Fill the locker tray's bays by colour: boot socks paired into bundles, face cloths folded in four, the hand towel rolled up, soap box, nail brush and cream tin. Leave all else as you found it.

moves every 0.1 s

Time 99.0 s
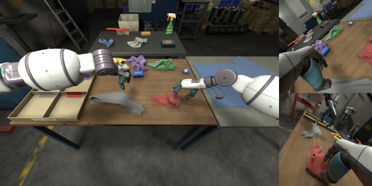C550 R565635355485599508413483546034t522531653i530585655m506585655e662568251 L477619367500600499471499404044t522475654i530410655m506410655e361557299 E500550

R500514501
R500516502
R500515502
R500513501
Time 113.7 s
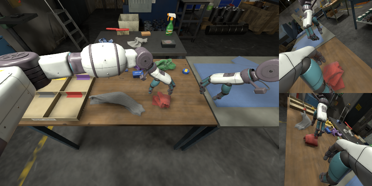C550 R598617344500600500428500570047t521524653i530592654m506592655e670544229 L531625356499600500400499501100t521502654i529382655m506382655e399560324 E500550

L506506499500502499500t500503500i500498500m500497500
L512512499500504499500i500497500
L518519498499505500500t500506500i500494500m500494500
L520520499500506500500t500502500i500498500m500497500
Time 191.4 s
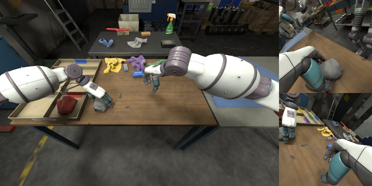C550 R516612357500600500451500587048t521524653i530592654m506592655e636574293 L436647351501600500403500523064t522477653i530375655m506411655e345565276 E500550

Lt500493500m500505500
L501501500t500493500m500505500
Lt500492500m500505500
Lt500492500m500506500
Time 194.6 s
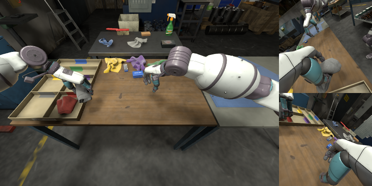C550 R516612357500600500451500587048t521524653i530592654m506592655e636574293 L414618349500600500401500485027t522458654i530393655m505427657e333550255 E500550

L462500498500483500500
L459499498500482500500
L457500497500482500500
L455500497500482500500
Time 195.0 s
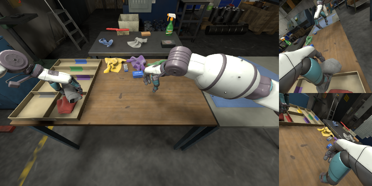C550 R516612357500600500451500587048t521524653i530592654m506592655e636574293 L398618348500600499408500461028t522459654i530393655m505428657e329546242 E500550

L453500497500482501500
L451501497500482501500i500499500
L451501498501482500500
L451503498501482500500
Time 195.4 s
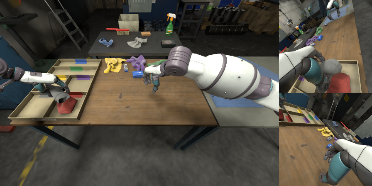C550 R516612357500600500451500587048t521524653i530592654m506592655e636574293 L378619347501600499421500439028t522459654i530392655m505428657e327542230 E500550

L451504498500482501500
L453503499500482501500
L456501500500482500500
L458500498501482500500
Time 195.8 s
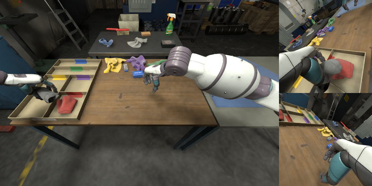C550 R516612357500600500451500587048t521524653i530592654m506592655e636574293 L359620347501600499439500421028t522459654i530392655m505428657e326538222 E500550

L459500496500482501500e499495482
L460501496500482501500e499497483
L463502498500482500500
L467501499501482501500
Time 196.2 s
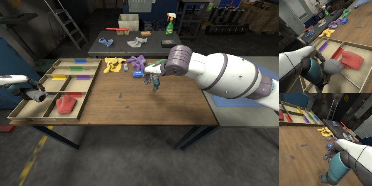C550 R516611356500600500451500587048t521524653i530592654m506592655e636574293 L344619346501600499460500408028t522459654i530392655m505428657e326536215 E500550

L473504497500482501500
L479503497501483501500
L483504497501485501500
L488509498500488501500
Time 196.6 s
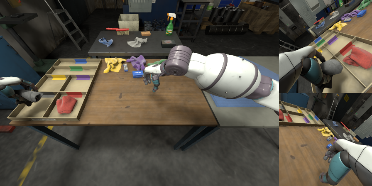C550 R516611356500600500451500587048t521524653i530592654m506592655e636574293 L335621345500600500482500402028t521459654i530392655m505428657e326534211 E500550

L490515498500490500500
L491522499500492500500
L491526498500493500500
L493526499500493501500
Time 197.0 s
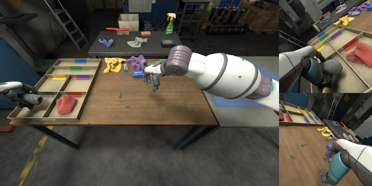C550 R516612356500600500451500587048t521524653i530592654m506592655e636574293 L332630344501600499493499400028t521459654i530392655m505429657e326534212 E500550

L495524498501493501500
L498521499503495501500
L500518500504498500500
L500516502505499500500
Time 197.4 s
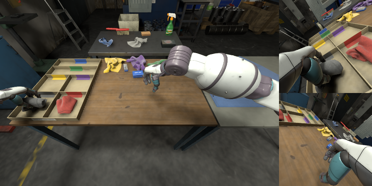C550 R516611356500600500451500587048t521524653i530592654m506592655e636574293 L331638344501600503499503400028t521459654i530392655m505429657e326535214 E500550

L499515505506500500500
L500514506506500500500
L501513507506500500500
L501509507505500500500
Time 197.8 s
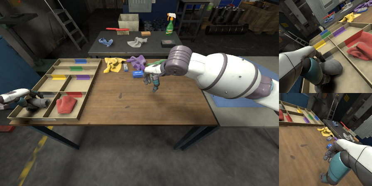C550 R516611356500600500451500587048t521524653i530592654m506592655e636574293 L331643346501599510499510401028t521459654i530392655m505429657e326536215 E500550

L500506505504500500500
L500503503
hold
hold
hold
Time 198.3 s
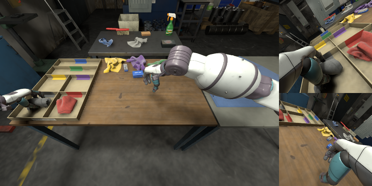C550 R516612356500600500451500587048t521524653i530592654m506592655e636574293 L331644348501599514499514401028t522459654i530392655m505429657e326537217 E500550

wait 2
Lt500496499i500501500m501505497
L500502500t500500499i500509501m501499498
Lt500506499i500519500m501491498
Lt500508499i500522499m500488498
Lt500508499i500515499
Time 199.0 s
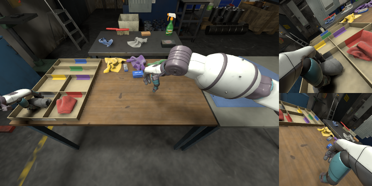C550 R516612356500600500451500587048t521524653i530592654m506592655e636574293 L331645348501599514499514401028t522464653i530410655m506421655e326537217 E500550

Lt500506500m500493499
Lt500506500i500501500
L501500500t500509500i500496500m500495500
Lt500509500i500494500m500496500
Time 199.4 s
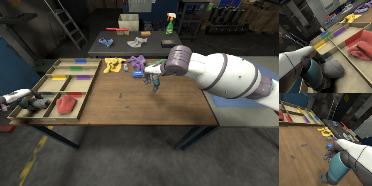C550 R516611356500600500451500587048t521524653i530592654m506592655e636574293 L331645348501599514499514401038t521472653i530415655m506413654e326537217 E500550

Lt500507500
Lt500505500
L500501499t500503500
Lt500505500i500496500m500496500
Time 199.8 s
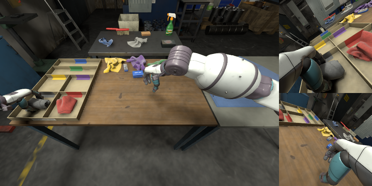C550 R516612356500600500451500587048t521524653i530592654m506592655e636574293 L331645348501599514499514401048t521478653i530410655m506410654e326537217 E500550

Lt501508500i500494500m500493500
L500502499
Lt501506501i500497500
Lt500505501i500497500m500498501
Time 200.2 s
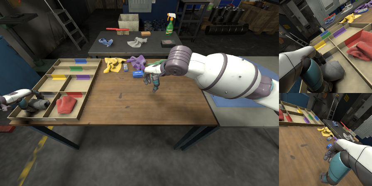C550 R515612356500600500451500587048t521524653i530592654m506592655e636574293 L331645348501599513499513401059t521483653i530404655m505404654e326537217 E500550

Lt501509500i500494500m500495500
Lt501511500i500494500m500494500
L500503500
Li500498500
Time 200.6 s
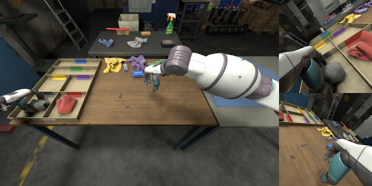C550 R515612356500600500451500587048t521524653i530592654m506592655e636574293 L331644348501599513499513401072t522490653i530398655m505398654e326537217 E500550

hold
Lt500506500i500497500m500496500
Lt500509500i500493500m500493500
Lt500510499
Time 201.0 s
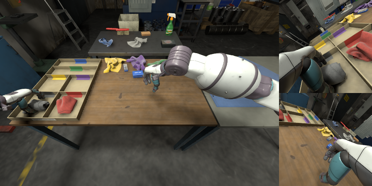C550 R515612356500600500451500587048t521524653i530592654m506592655e636574293 L331644348501599513499513401082t521495653i530392655m505392654e325537217 E500550

hold
L500503499t501506499i500497500m500497500
Lt501507500i500495500m500495500
L499502500
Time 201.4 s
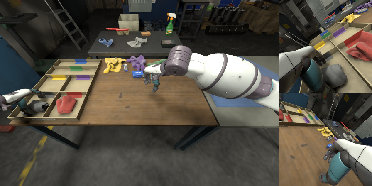C550 R515612356500600500451500587048t521524653i530592654m506592655e636574293 L332644348501599513499513401094t521502653i530387655m505387654e326537217 E500550

L499502500
L499499500t501502500
L499493500t501500500
L499484500t500498500
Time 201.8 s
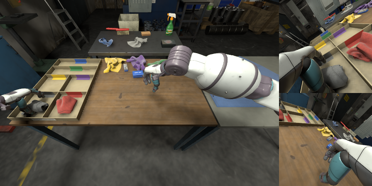C550 R516611356500600500451500587048t521524653i530592654m506592655e636574293 L331643348501599513499513401098t522504653i530386655m505386654e326537216 E500550

L500476500t500495501
L501472500t499495501
L501472500e500496488
L501472501t499497500i500501500m500501500
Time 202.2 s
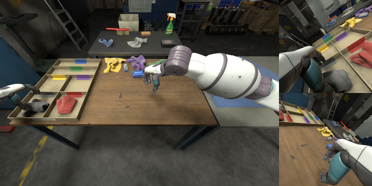C550 R515612357500600500451500587048t521524653i530592654m506592655e636574293 L331632348500599514499514401093t521499654i530386655m505386654e326534212 E500550

L502475502499502500500t500498500i500502500
L503479502498505501500t500501500i500501500
L507480505498508501500t500499500i500503500m500503500
L512482508497509500500t500497500i500505500m500505500
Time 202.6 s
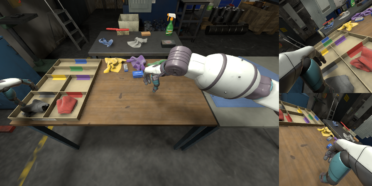C550 R516612357500600500451500587048t521524653i530592654m506592655e636574293 L334623349500599512491512401089t521498654i530389655m505388654e326534210 E500550

L519484512497510500500
L524484517497510501500t500497500i500505500m500505500
L529484521497511501500t500497500
L532485524496510501500t500494500i500505500m500505500
